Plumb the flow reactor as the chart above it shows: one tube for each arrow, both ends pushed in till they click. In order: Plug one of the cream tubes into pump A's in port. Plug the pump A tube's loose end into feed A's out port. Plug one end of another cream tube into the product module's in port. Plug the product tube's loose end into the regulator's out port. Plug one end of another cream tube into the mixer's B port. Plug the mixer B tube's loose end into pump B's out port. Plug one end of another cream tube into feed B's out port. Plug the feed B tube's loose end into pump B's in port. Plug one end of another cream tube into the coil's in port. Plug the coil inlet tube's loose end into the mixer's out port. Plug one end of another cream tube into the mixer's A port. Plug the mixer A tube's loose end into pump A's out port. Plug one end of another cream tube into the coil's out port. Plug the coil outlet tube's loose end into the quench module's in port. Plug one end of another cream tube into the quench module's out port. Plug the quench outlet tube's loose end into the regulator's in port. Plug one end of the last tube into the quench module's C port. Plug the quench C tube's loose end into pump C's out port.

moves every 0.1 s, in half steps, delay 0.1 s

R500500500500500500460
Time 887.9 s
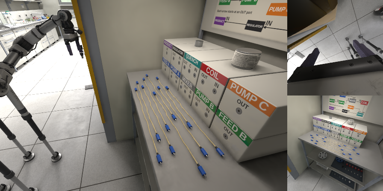C534 R374573495500600500495500400110e294555486

R496504485500500500460
R487510462500500500460
R476520432e467508503
R470528404500500500460e460506501
R472536387499500496460e460508501
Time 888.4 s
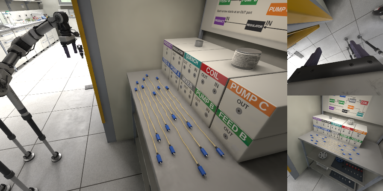C534 R370577482500600501495501400079e288556486

R478540382498500488460e463516504
R492544384496500482460e474520506
R507548387497498480500e488520507
R525554390497498480500e508514507
R543556397497500477500e531512506
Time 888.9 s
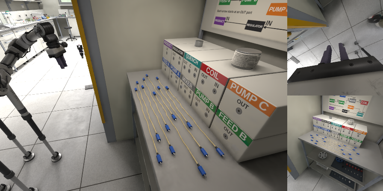C534 R369587454513599501496501400024e282560487

R562556405497500477500e549508507
R574552410497500477500e564500503
R585548417497500477500
R596544421499500476500
R605540429499500476500
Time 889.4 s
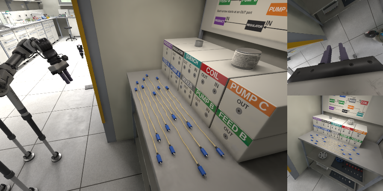C534 R390602429535594499497501400024e301560487

R610536436499500476500e609534493
R600530446497500477500e597538490
R585524456498500481500
R564516467499498486500
R544510478500498490500
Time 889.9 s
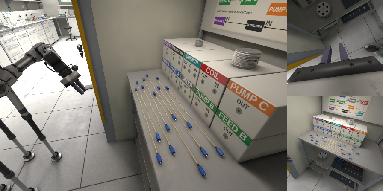C534 R412610416549587499497500400024e321565485

R526506487499500493500
hold
R503500500
hold
hold
R500496500
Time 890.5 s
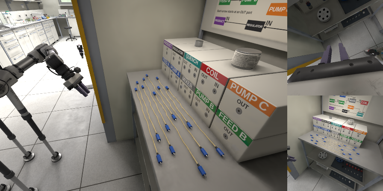C534 R416611414553585498497500400024e326566483

R500484500e499480498
R500470500e499464498
R500458500e500456500
R500448500e500454500
R500446500e500452500
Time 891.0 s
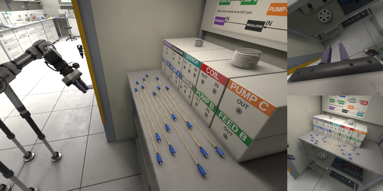C534 R416602414553585498497500400024e326558483

R500450500e500454500
R500456500e500456500
R500458500e500456500
R500458500e500456500
R500456500e500456500
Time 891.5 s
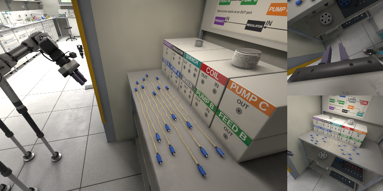C534 R416589414553585498497500400024e326545483

R500458500e500456500
R500460500e500458500
R500470500e501462502
R500486500
hold
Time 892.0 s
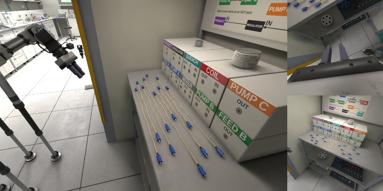C534 R416580414553585499497500400024e326536483

hold
hold
hold
R500498500
B503500499
B511499497
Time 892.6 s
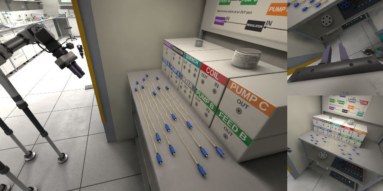C534 R416581414553585498497500400024e326536483

B521499494
B531498491
B539497489
B547497487
B554496484
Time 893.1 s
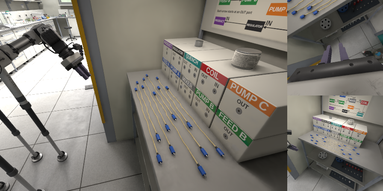C534 R431580407553585497494500400024e346536478

B560496482
B565495481
B568495481
B569495481
B569495480
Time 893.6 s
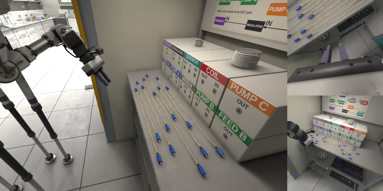C534 R461580390553585494488500401024e377536468

B568495480
B565495481
B561495482
B556496484
B550497486
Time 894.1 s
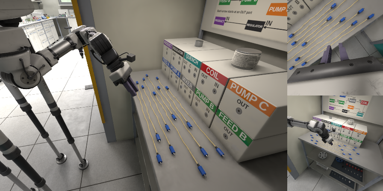C534 R497581367552585490481500402024e423536449

B542497488
B533497490
B523498493
B514499496
hold
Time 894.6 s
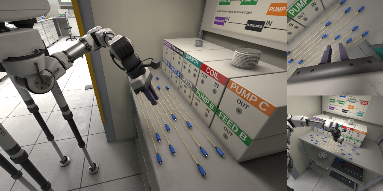C534 R514581355551585488477500403024e440536441

hold
hold
hold
hold
R513510494500512500500
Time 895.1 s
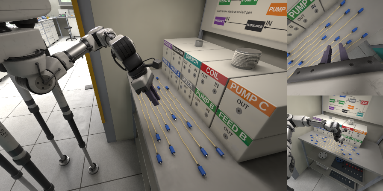C534 R514580355552585488477500403024e440536441

R527520489500526500500
R542532485500540500500
R552542482500552500500e524558499
R559546484500558500500e529562492
R563546489500558500500e533566487
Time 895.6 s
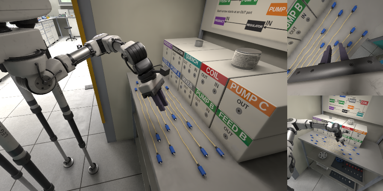C534 R524588351544585472446500416024e446549440

R566546496499558498500e538566477
R565546502499558498500
R563546509500558497500
R560544511502556499500
R553538512502548499500
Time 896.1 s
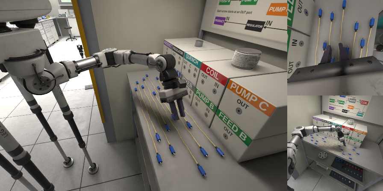C534 R541600351524585452411499455024e457565431

R542530508502538499500
R533522507499520498500
R528518506499506498500e513504482
R517510505
hold
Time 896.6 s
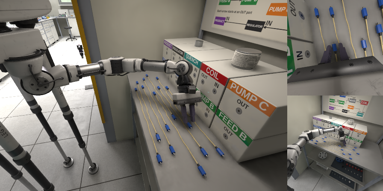C534 R551607353512585448403499476024e464569424

hold
hold
hold
R498510501502502499495
R498520501503504500500
R500522500
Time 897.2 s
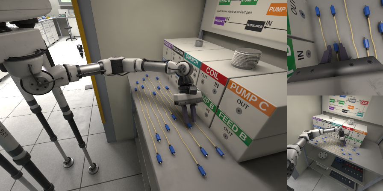C534 R551608353513585449403500477024e463569424

R500516500500502500500
R500510500
R500504500500500500481
hold
hold
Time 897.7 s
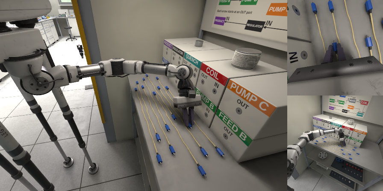C534 R551612353511585449402500478014e464571423

hold
hold
hold
R500488503
R498474507500498500500
R495454517500490500500
